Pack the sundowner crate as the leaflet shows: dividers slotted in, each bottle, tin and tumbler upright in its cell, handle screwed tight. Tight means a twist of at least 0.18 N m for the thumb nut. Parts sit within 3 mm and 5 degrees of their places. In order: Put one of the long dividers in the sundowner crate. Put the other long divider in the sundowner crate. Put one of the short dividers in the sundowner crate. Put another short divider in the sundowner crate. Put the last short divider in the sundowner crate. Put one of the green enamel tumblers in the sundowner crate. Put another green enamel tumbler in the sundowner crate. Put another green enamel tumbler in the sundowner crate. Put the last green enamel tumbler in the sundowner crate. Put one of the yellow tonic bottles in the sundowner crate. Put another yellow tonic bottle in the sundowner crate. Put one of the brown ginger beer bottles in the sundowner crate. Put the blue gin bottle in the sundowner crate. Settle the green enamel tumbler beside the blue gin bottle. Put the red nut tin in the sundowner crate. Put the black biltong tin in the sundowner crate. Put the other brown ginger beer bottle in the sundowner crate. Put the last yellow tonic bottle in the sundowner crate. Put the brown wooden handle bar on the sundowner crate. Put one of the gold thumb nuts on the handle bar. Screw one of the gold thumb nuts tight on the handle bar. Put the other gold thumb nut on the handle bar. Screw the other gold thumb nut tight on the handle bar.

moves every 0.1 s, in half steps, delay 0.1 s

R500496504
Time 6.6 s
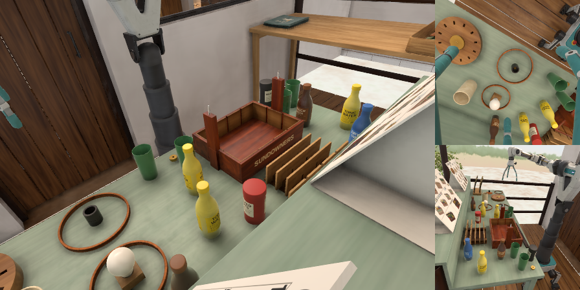C537 R380555358500600500575500566175t500404700i583548700m417548700e315496423

B502503505
B508512518
B515525535
R515496505 B521537549
B525544560
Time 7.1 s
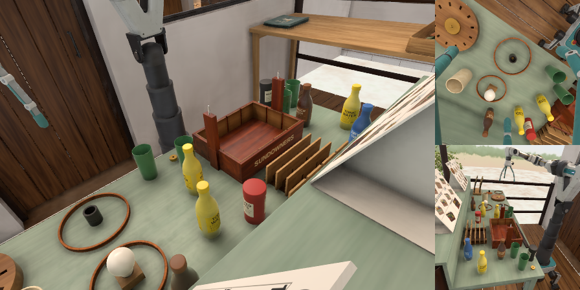C537 R398555356501600500570499571175t500404700i583548700m417548700e327496418

B527548566
B527547566
B525542560
B521533550
B514523535
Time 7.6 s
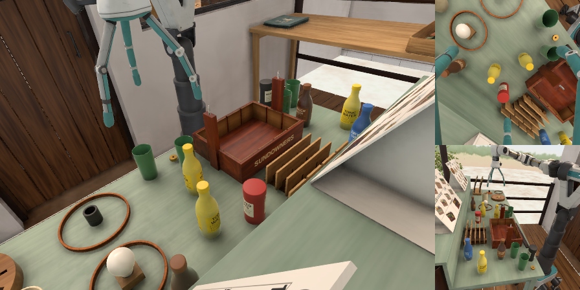C537 R463554364499600500553501585175t500404700i583548700m417548700e381496407

B507511518
hold
hold
hold
hold
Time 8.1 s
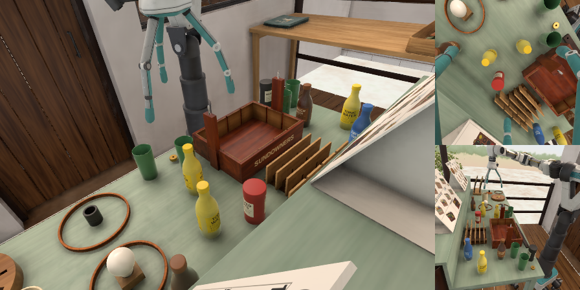C537 R478555366500600500548500588175t500404700i583548700m417548700e396496405

hold
hold
hold
hold
hold
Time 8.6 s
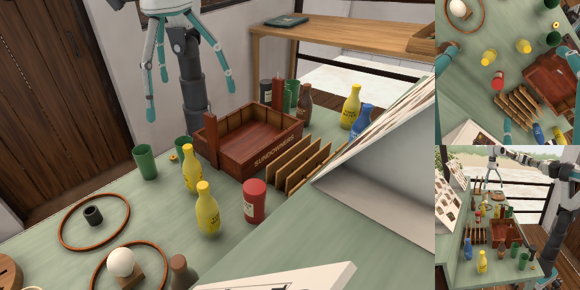C537 R479555367500600500548500588175t500404700i583548700m417548700e396496405

hold
R510502508500508500500t500501500
R521508515500516500500t500507502i492495503m508495503
R540516523500526500500t500502500i498499500m502499500
R551522530500534500500t500506499i495497499m505497499
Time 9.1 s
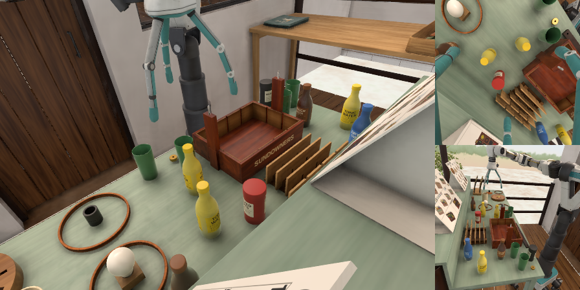C537 R481556368500600500553500585171t500408701i579546701m421546701e397497405

R558524533500538500500t500509499i494496498m506496498
R560526533500540500500t500511499i491495499m509495499
R560526533499540498500t500512500i490494500m510494500
R559528532499542498500t500508501i489494502m511494502
R559526532499542498500t500520502i474486502m526486502
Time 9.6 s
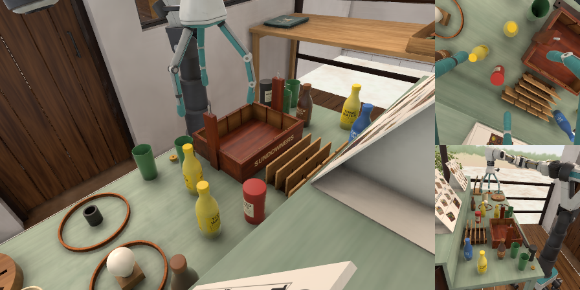C537 R494562374500600500575500566143t500422699i568539700m432539700e406502401

R558526533500542500500t500503500i498499500m502499500
R558526533500540500500t500504499i501500498m500500498
R556526534500540500500t500502499i502501498m498501498
R558524533500540500500t500510499i492496499m508495499
R558524533500542500500t500511500i490494500m510494500
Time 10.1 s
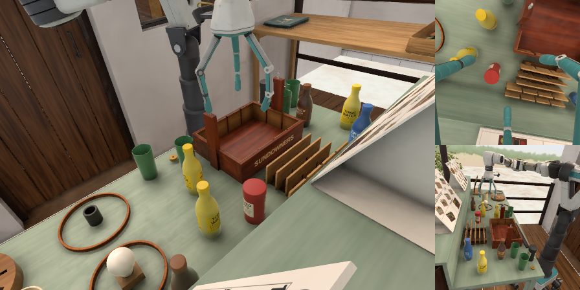C537 R507568381500600500592500539118t500435700i557533700m444533699e416509398

R558524533500542500500t500512500i490494500m510494500
R559524534499540498500i489494500m511494500
R560524533499540498500t500519498i476486497m524486497
R558524530497540499500t500502500i498499500m502499500
R549522526500534500500t500503500i500500501m500500501
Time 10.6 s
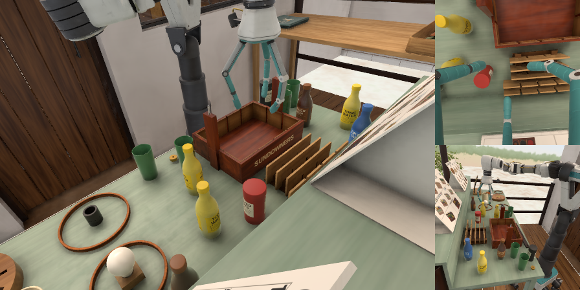C537 R520574387500600500600500508067t500457699i533519698m467519698e429516396

R539516521500526500500t500500501i504502501m495503501
R521508515500516500500i498499500e516504499
Rt500503500m502499500
hold
R499496503499500498500
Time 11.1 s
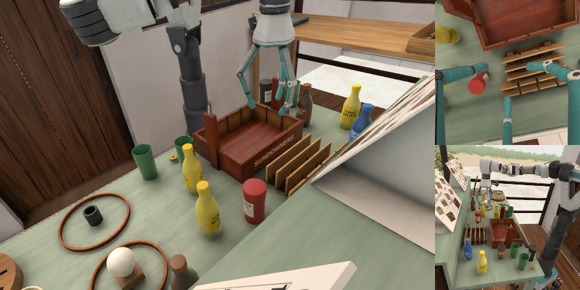C537 R526577390499600500600501493073t500457700i537521699m463521699e436519396

hold
R501498502t500502500i498499500m502499500
R510504501500506500500t500505499i494497499m506497499
R521510499500514500500t500502500i498499500m502499500
R536518494500526500500t500501500i499499500m502499500
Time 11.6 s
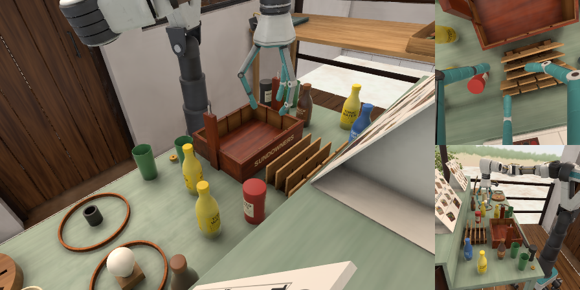C537 R527578390500600500600500491065t500461699i533520699m467519699e436519396

R549524491500536500500t500509499i489494498m511494498
R555528490500540500500t500502500i498499500m502499500
R559530492499542498500t500504501i497498501m503498501
R559530492497542499500t500503501i498499501m502499501
R559530492497542499500t500507500i497498500m504498500
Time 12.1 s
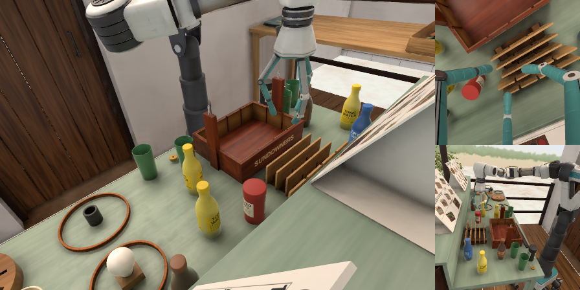C537 R538584387500600500593500464055t500465700i529517699m471517700e447524397

R559530492497540499500t500505500i496497500m504497500
R559530492499542498500t500505500i494496500m504497500
R556530492499542498500t500505500i496498500m504497500
R553532491499540498500t500505500i496498500m504498500
R549538491499534498500t500505500i496498500m504498500
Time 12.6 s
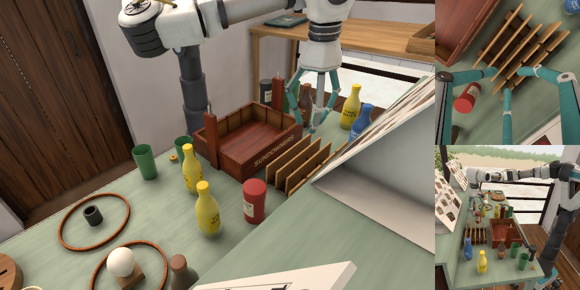C537 R551591385499600500577500436037t500475700i522513699m478512699e460529401

R544546492499528498500t500505500m504498500
R532558492t500504500i496498500m504498500
R521564492t500506498i494496498m507496498
R510560494t500501500i499499500m501499500
R505546497
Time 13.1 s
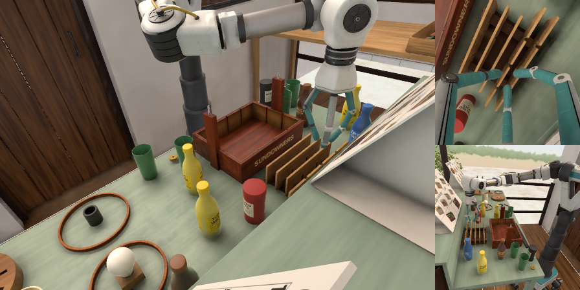C537 R559604382500600500567501425021t500483698i515509698m486508698e470534405

R503526501
hold
hold
hold
hold
hold
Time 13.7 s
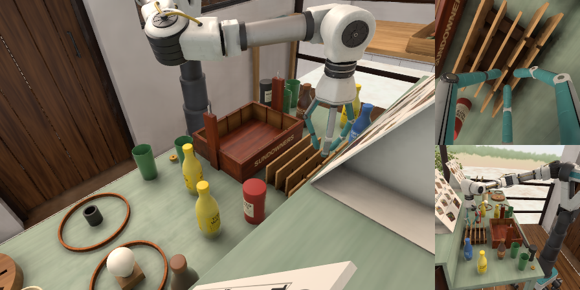C537 R560609382500600500567500426025t500481699i516509699m484509699e471537406

hold
R499494506
hold
R499494506
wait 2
R499506503t500501500m501500500e506496501
R502520503i498499500
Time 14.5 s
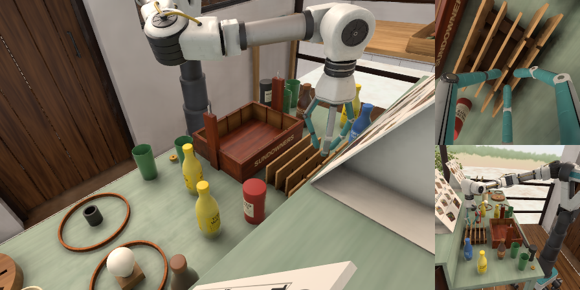C537 R560608382500600500567500426025t500481699i516509699m484509699e470537406

R506536501t500504499i496498499m504498499
R507548500t500501500i499500500m501500500
R504548500
R503542501498500501500i501501501
R499534503t500499500
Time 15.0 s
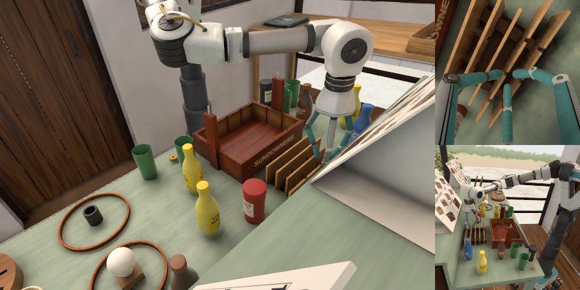C537 R561617382500600500567500426021t500483699i515509699m486509699e473539408

R499528503
R499522503
R498514501
hold
hold
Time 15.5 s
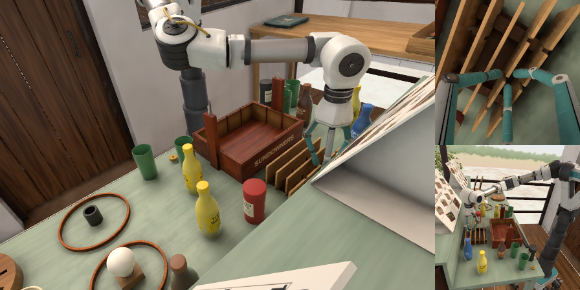C537 R561623381499600500567500425022t500483699i515509700m486509699e474541410

hold
R499498503t500502500i498499500m501499500
R499500503t500504499i494496498m505496499
Rt500501500i498499500m501499500
Rt500504500i497498500m503498500
Rt500503501i498499501m503499501
Rt500504500i496498500
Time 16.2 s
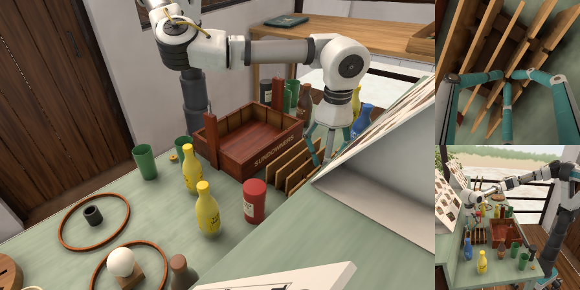C537 R561624381499600499567500425015t500485699i512507699m488507699e474541410

Rt500504500i496498500m504498500
Rt500505500i496497500m504497500
Rt500499500i496497500m504497500
Rt500499500i496497500m499499500
Rt500503499i498498499m502498499
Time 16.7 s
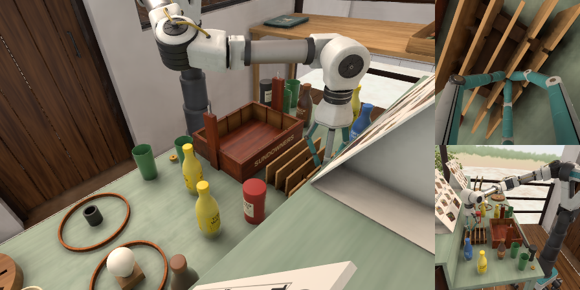C537 R561624381499600499567500425005t500489700i507505700m493505700e474541410

Rt500517494i484490492m517490492
Rt500528488i471482482m532482482
Rt500533484i462477476m539477476
hold
Rt500529486i464479477m536479477
Rt500521491i474485485m526485485
